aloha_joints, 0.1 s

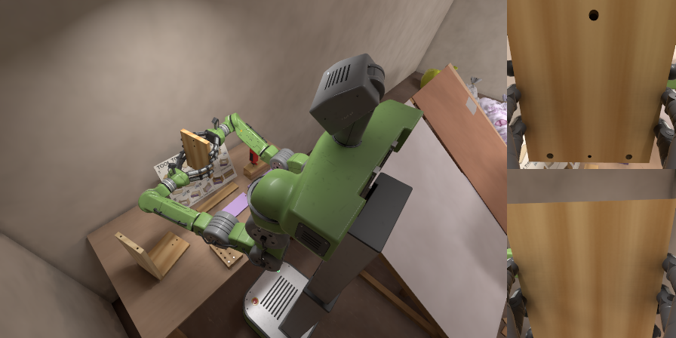R joints -1 20 33 57 132 -115 58, 567 64 471, -11 99 4, 99 11 0, 126, tips 18 -76 145, 18 75 145, -18 76 145, -18 -77 145. L joints 16 -2 74 21 133 -123 45, 564 75 411, 11 -99 1, -99 -11 0, 126, tips 19 75 145, 18 -76 145, -18 -76 145, -18 75 145. Torso joints 838. Base. Camera -72 484 1158, 42 -53 -74, -76 -65 3
[0.272, -0.042, 1.285, 0.364, 2.328, -2.146, 0.777, 1.00, 0.019, 0.075, 0.145, 0.018, -0.076, 0.145, -0.018, -0.076, 0.145, -0.018, 0.075, 0.145, -0.023, 0.341, 0.581, 0.996, 2.307, -2.013, 1.018, 1.00, 0.018, -0.076, 0.145, 0.018, 0.075, 0.145, -0.018, 0.076, 0.145, -0.018, -0.077, 0.145, 0.838, 0.000, 0.000, 0.000]

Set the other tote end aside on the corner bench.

[0.271, -0.040, 1.285, 0.363, 2.329, -2.148, 0.780, 0.49, 0.019, 0.043, 0.151, 0.018, -0.035, 0.152, -0.018, -0.036, 0.152, -0.018, 0.032, 0.151, -0.024, 0.336, 0.584, 1.000, 2.309, -2.014, 1.021, 0.95, 0.018, -0.052, 0.150, 0.018, 0.034, 0.152, -0.018, 0.030, 0.152, -0.018, -0.029, 0.152, 0.838, 0.000, 0.000, 0.000]
